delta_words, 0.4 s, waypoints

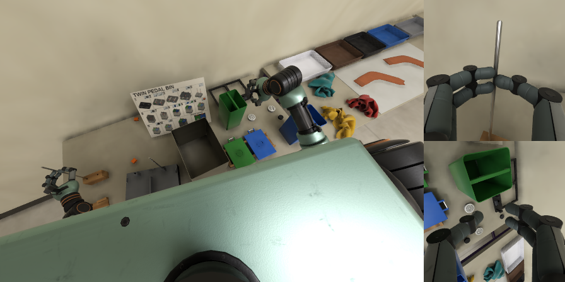R 190 512 480, -15 82 55, -22 -57 79, 32, tips 0 -25 146, 12 24 147, -12 24 146. L -692 634 142, -68 0 73, 73 0 68, 0, tips 0 9 130, 12 -7 131, -12 -8 131. Base. Camera 858, 0 91 42, 100 0 0

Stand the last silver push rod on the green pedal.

R up 8 tipaway 0 open 1t500499500i500500500m500500500 L left 1 up 8 near 1t500496498i500503498m500503499 B500500500
